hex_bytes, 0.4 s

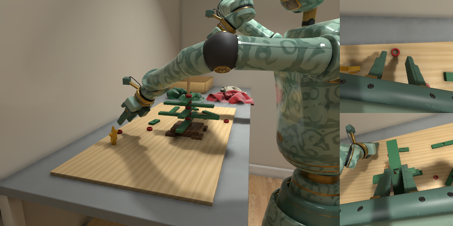R 109 41 926, -64 74 22, 31 -1 95, 23. L -167 268 879, -58 73 37, 55 2 84, 40. Base. Camera 341, 0 26 96, 100 0 0

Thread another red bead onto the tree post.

8227BF828800800800FFF8187F686B8127FE7EAA2A800800800
